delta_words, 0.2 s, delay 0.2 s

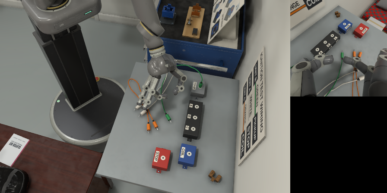R 87 852 569, 28 77 -57, -91 3 -42, 26, tips 0 -26 158, 30 123 159, 0 23 160, -30 125 157. Base. Camera 976, -2 83 55, 100 2 0

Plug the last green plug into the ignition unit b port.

R left 15 down 62 near 10 tipnear 10 ccw 2 tipleft 7t500499500i500503497m500500500r500500500 B500500500
